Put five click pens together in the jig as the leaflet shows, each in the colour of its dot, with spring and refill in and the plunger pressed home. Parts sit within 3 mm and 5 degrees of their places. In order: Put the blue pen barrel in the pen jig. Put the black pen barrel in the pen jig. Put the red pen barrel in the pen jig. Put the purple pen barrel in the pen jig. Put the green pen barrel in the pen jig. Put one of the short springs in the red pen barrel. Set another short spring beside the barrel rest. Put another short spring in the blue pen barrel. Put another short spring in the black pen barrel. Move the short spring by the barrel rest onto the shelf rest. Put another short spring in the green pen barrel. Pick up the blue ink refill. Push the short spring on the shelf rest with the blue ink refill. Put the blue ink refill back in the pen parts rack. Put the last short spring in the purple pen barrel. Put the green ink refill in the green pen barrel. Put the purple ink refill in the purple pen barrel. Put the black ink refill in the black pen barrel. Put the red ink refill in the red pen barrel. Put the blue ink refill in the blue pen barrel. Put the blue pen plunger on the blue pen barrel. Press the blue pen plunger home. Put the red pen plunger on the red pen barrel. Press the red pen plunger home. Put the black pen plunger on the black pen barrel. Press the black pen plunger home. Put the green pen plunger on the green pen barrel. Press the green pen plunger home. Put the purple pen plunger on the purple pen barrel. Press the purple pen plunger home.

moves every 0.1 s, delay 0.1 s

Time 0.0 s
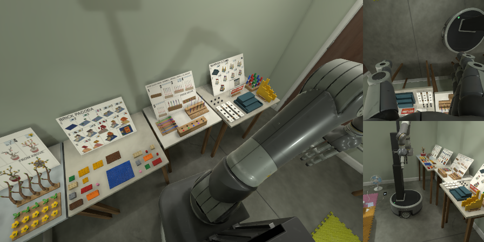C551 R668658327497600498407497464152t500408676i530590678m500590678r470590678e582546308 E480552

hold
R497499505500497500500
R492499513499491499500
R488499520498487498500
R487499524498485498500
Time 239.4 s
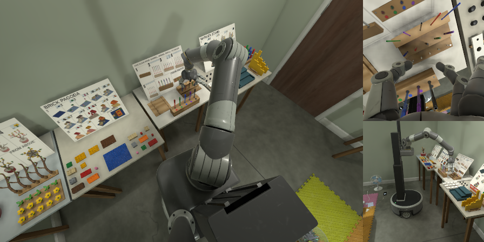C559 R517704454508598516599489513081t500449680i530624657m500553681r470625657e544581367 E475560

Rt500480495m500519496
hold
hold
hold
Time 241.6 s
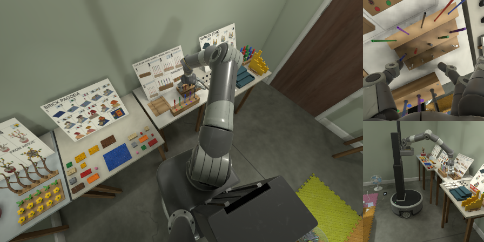C559 R516715454509598516598489513084t500438676i530624657m500545678r470625657e543587369 E475560

R501508500t500510500m500488500
R501506500t500510500m500488500
R499504500t500512500m500488500
R499503500t500512500m500488500
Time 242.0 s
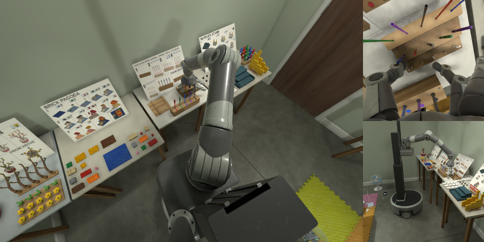C559 R516719454509598516598489513058t500449676i530624657m500531678r470625657e542589370 E475560

Rt500512500m500488500
Rt500512500m500495500
Rt500512500m500495500
Rt500512500m500496500
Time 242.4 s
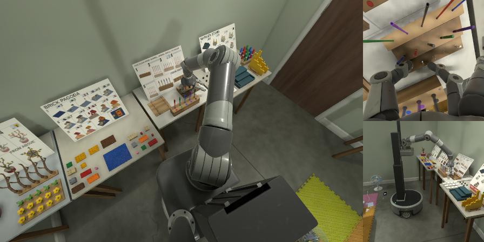C559 R516719454509598516598489513034t500463676i530624657m500520678r470625657e542590370 E475560

Rt500512500
Rt500512500
Rt500502500m500497499
Rt500507497i500496503m500486494r500496504
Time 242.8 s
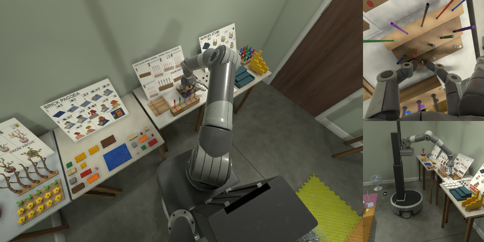C559 R516719454509598516598489513017t500476676i530624657m500516678r470625657e542590370 E475560

Rt500505500i500501500m500501500r500499500
Rt500507498i500499501m500494498r500498502
Rt500511497i500494505m500488495r500495504
Rt500501501i500501499m500505502r500502498
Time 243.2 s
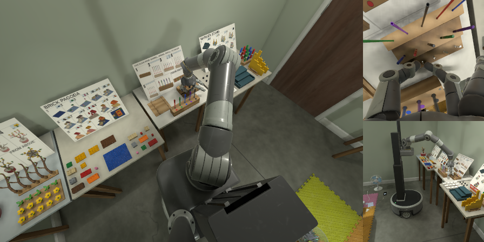C559 R516719454509598516598489513005t500481675i530623658m500510676r470623658e542590370 E475560

hold
Ri500505496
hold
hold
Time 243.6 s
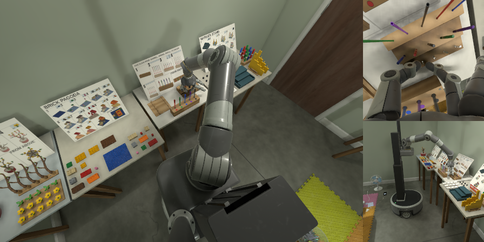C559 R516719454509598516598489513010t500482676i530625657m500515678r470624657e542590370 E475560

hold
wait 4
R500502499
R500505499
R500506499
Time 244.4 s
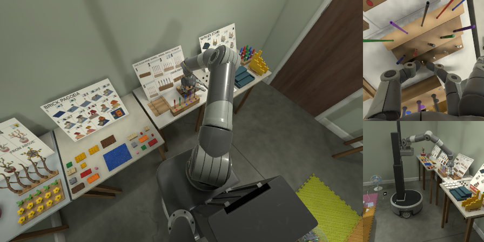C559 R516720453509598516598489513011t500482676i530625657m500516678r470625657e542590370 E475560

R500505500
R500504500
R500504500
R500503500
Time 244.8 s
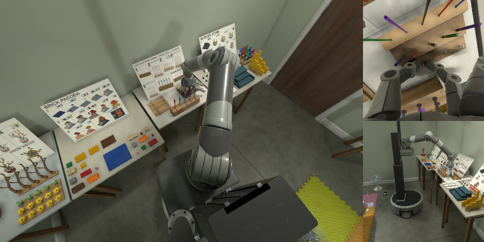C559 R516722453509598516598489513011t500482676i530625657m500516678r470625657e541592371 E475560

R500502500
R500501500
hold
hold
hold
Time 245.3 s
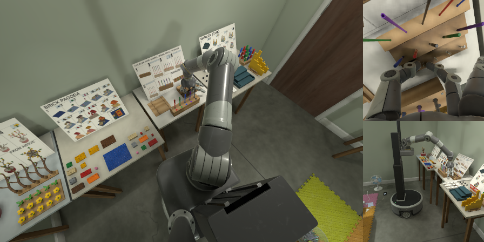C559 R516723453509598516598489513011t500482676i530625657m500516678r470625657e541592371 E475560

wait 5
R500501500
hold
hold
hold
Rt500505500m500495500
hold
Rt500505500m500494500
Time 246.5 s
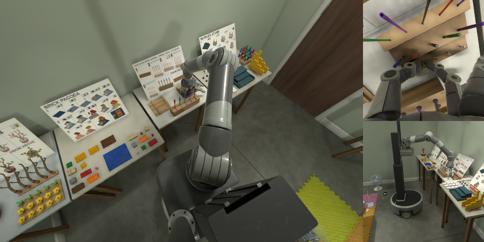C559 R516723453509598516598489513010t500482676i530625657m500515678r470625657e541592371 E475560

Rt500505500m500494500
Rt500502500m500499500
Rt500503499i500499501m500495498r500498502
Rt500503498i500495504m500493496r500495505
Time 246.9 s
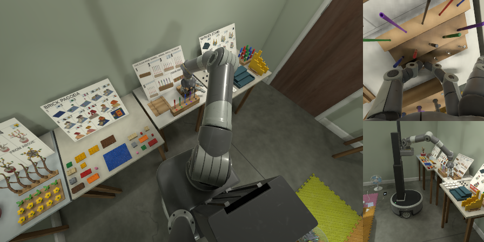C559 R516723453509598516598489513001t500487676i530625657m500511679r470625657e541592371 E475560

Rt500505498i500493506m500491496r500493506
Ri500493506m500492497r500492506
Ri500492506r500493506
Rr500492506
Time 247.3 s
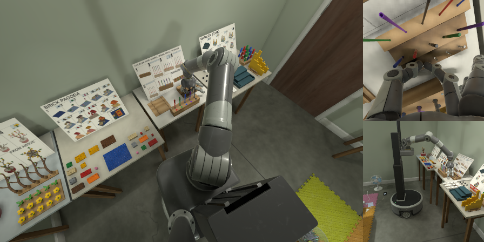C559 R516723453509598516598489513000t500487676i530619662m500510678r470618663e541592371 E475560

hold
Ri500496503r500498501
R500499500i500495503
R500497500
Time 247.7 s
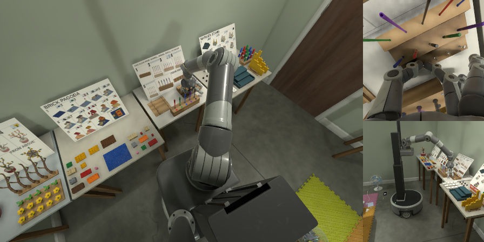C559 R516723453509598516598489513000t500487676i530612667m500510678r470607671e541592371 E475560

R500495500e504500499
R500493500i500497501e505499499
R501492500e502496499
R500492500
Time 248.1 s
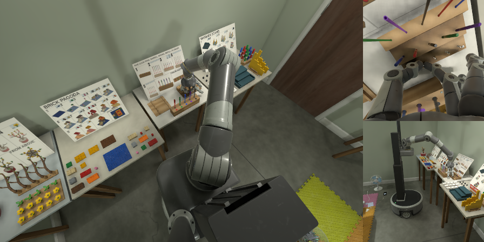C559 R516721453509598516598488513000t500487676i530607670m500510678r470607671e542592371 E475560

R500492499
R501491499
R501490500
R500490500
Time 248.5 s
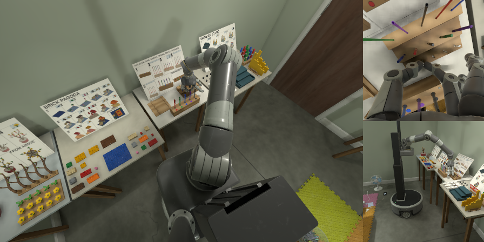C559 R516717453509598517598489513000t500487676i530605671m500510678r470607671e543589370 E475560

R500493500499500500500
R500497500
hold
hold
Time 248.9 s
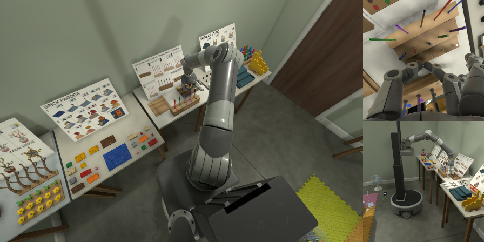C559 R516714453509598516598489513000t500487676i530605671m500510678r470607671e543587369 E475560

hold
hold
hold
hold
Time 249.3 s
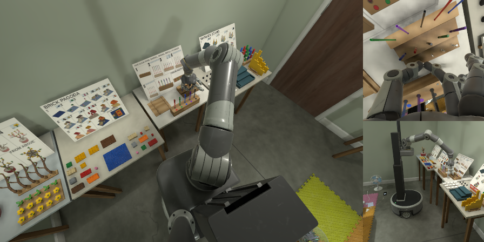C559 R516714453509598516598489513000t500487676i530605671m500510678r470607671e543587369 E475560

hold
R500488499
R500475499
R499467498
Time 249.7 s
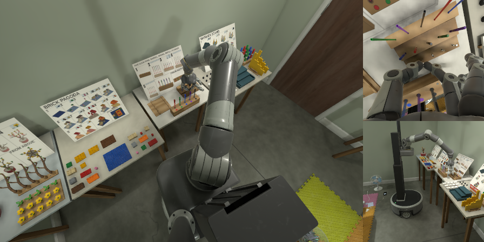C559 R516714453509598516598489513000t500487676i530605671m500510678r470607671e543586369 E475560

R498466497
R497464497e504478490
R496464494
R495466489
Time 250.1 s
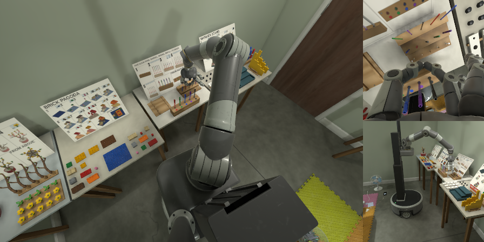C559 R516698452509598516598489513000t500487676i530605671m500510678r470608671e544576364 E475560

R492470482
R488474477
R486478473
R484486470e499478484
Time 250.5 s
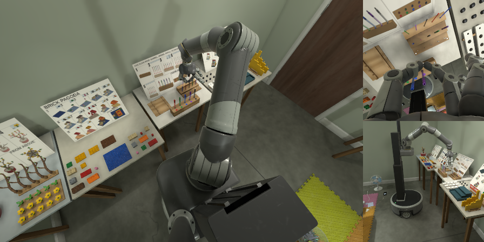C559 R512684445509598516598489513000t500487676i530605671m500510678r470608671e544564358 E475560

R483494467
R482498466
R480498467
R479498467
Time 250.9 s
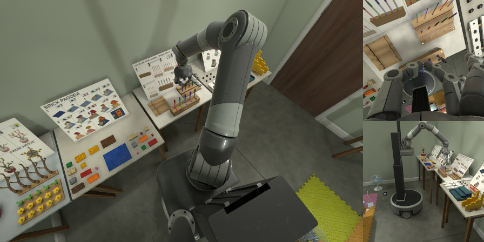C559 R505680431509598516598489513000t500487676i530605671m500510678r470608671e542554351 E475560

R480498468
R480498470e493489490
R481500472
R485503476
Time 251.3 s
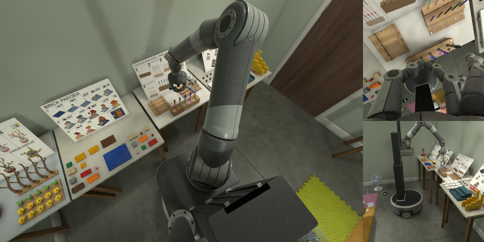C559 R496679417509598516598488513000t500487676i530605671m500510678r470608671e538547346 E475560

R489506481
R492507486
R493506491
R496503495
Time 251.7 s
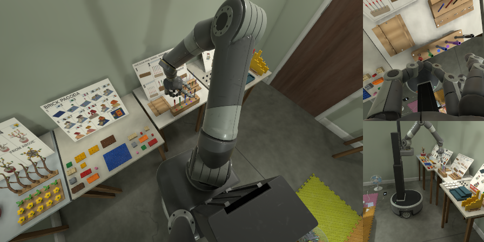C559 R490681408509598516598489513000t500487676i530605671m500510678r470608671e534545344 E475560

R498501498
hold
hold
hold
hold
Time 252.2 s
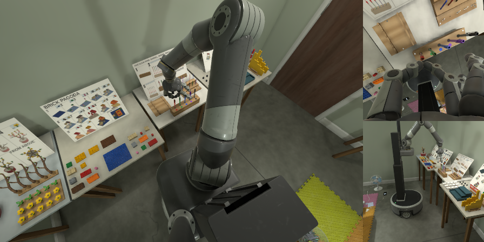C559 R489682407509598516598489513000t500487676i530605671m500510678r470608671e533545344 E475560

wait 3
R499503503
R498506505
R498507504
R500505501
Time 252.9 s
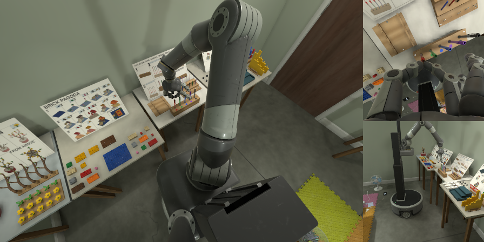C559 R489684408509598516598489513000t500487676i530605671m500510678r470608671e533546345 E475560

R500504500
R500504500
R499504501
R500503500
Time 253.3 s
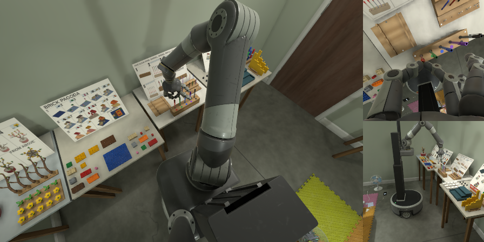C559 R489686408509598516598489513000t500487676i530605671m500510678r470608671e532548347 E475560

R500502500
hold
hold
hold
hold
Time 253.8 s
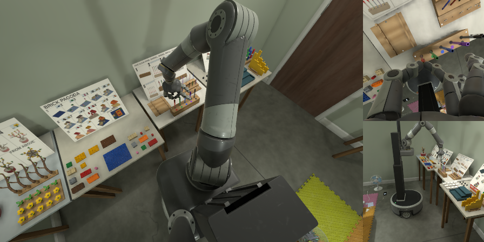C559 R488687408509598516598489513000t500487676i530605671m500510678r470608671e532548347 E475560

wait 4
R500502499
R501503499
hold
hold
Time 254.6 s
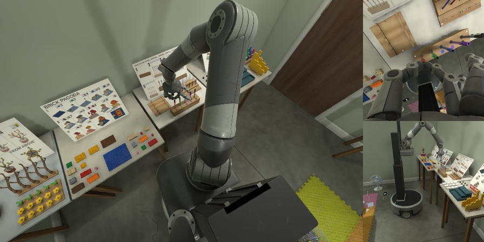C559 R489688408509598516598489513000t500487676i530605671m500510678r470608671e532548348 E475560

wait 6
R500500499
R500501499
R500502499
R500502499
R500503499
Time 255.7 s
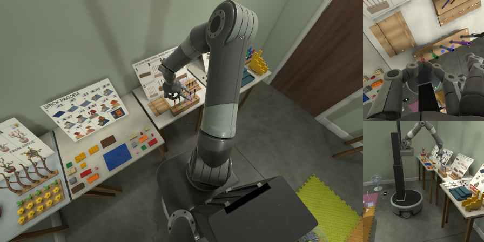C559 R489688408509598516598489513000t500487676i530605671m500510678r470608671e532548348 E475560

R500503500
R500502501
hold
hold
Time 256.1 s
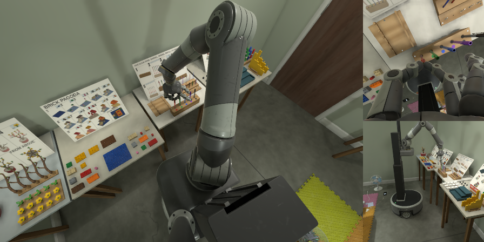C559 R489689408509598516598489513000t500487676i530605671m500510678r470608671e532549348 E475560

R500500499
hold
R500500500
Re504501501
hold
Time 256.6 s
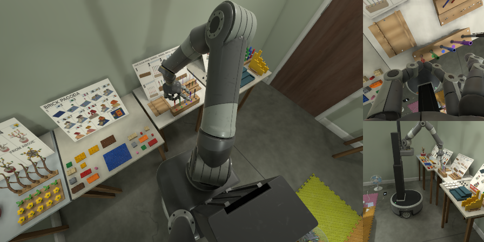C559 R489689408509598516598489513000t500487676i530605671m500510678r470608671e532549348 E475560

hold
hold
R500501500
R500502500
R500502500
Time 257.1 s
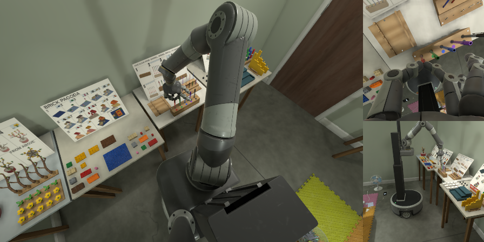C559 R489689408509598516598489513000t500487676i530605671m500510678r470608671e533549349 E475560

R500502500
hold
hold
R500500500
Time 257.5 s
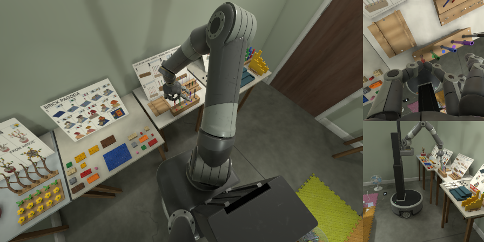C559 R489690408509598516598489513000t500487676i530605671m500510678r470608671e532550349 E475560

hold
Rt500503499m500495499r500505497
Rt500501500m500498500r500502499
Rt500499500m500501500r500499500
Rt500498500m500502499
Rt500496500m500503499
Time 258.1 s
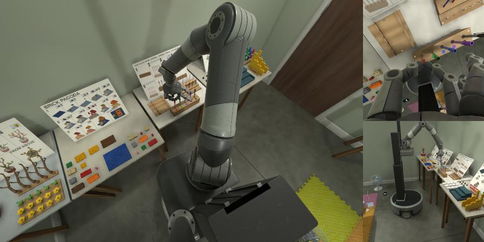C559 R489690408509598516598489513000t500487676i530605671m500511679r470609670e532550349 E475560

Rt500495500m500504500r500501500
Ri500510494m500504500r500509494
Rt500498500i500514491r500512491
Ri500515490r500511492
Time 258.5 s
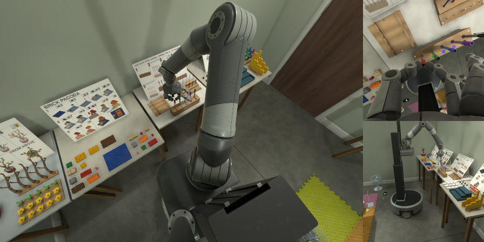C559 R489690408509598516598489513008t500483676i530607670m500515678r470610669e532550349 E475560

Ri500510492r500510492
Ri500506495
Ri500504497r500504496
hold
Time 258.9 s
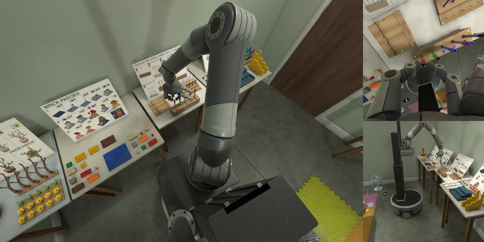C559 R489690408509598516598489513010t500482676i530622659m500516678r470623659e532550349 E475560

Rr500502498
Rr500503497
Ri500501499r500503497
Ri500502498r500505496
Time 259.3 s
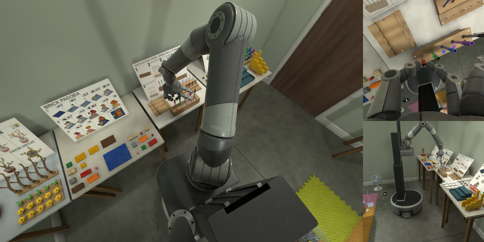C559 R489690408509598516598489513010t500482676i530623658m500516678r470621660e532550349 E475560

hold
hold
Rr500503497
hold
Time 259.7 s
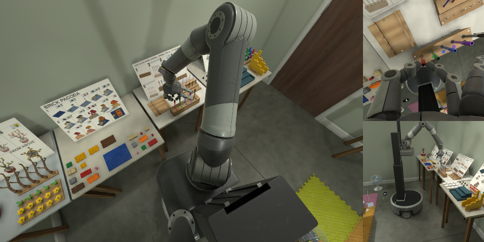C559 R489690408509598516598489513010t500482676i530623659m500516678r470623658e532550349 E475560

hold
Rr500503497
hold
hold
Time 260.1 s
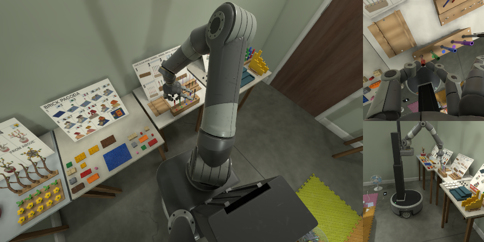C559 R489690408509598516598489513010t500482676i530623659m500516678r470622659e532550349 E475560

hold
hold
R503490504500499500500
R506481510500498500500
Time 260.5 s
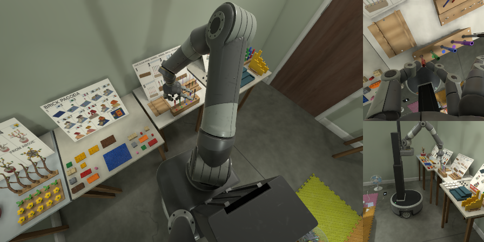C559 R489690408509598516598489513010t500482676i530623659m500516678r470622659e532550349 E475560

R512483521500495501500
R516491533500492501500
R519498539500489500500
R519502538500488500500e518520514
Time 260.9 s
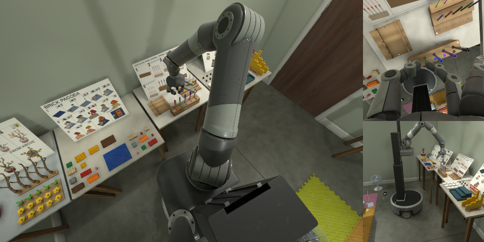C559 R494684419507598517597489523010t500482676i530623659m500516678r470622659e537550349 E475560

R518505537500489500500e518524515
R518509538500490500500
R518514538501491500500
R516518535501492500500
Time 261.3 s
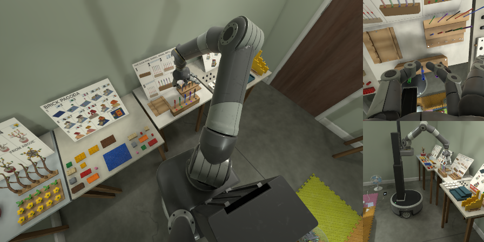C559 R502687436504599517592489539010t500482676i530623659m500516678r470622659e544560355 E475560

R515526527501494500500
R512535519501496500500
R508539511e504529514
R505539505
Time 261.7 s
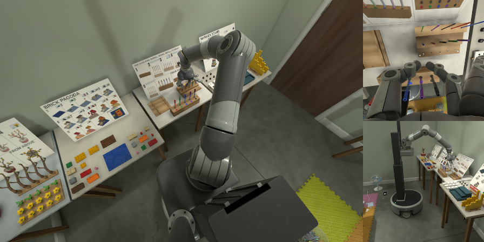C559 R508699447503599517588490546010t500482676i530623659m500516678r470622659e546573363 E475560

R503535502
R501530500
R499525499
R497521500
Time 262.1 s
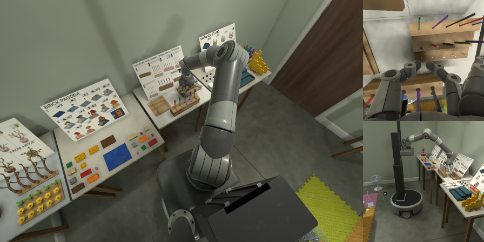C559 R509714448503598517588489546010t500482676i530623659m500516678r470622659e546584367 E475560

R498512501
R500504500
hold
hold
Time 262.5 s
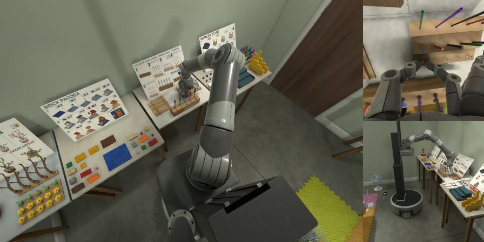C559 R509719448503598518588489546010t500482676i530623659m500516678r470622659e545588369 E475560

hold
hold
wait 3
R500505500
R500509501
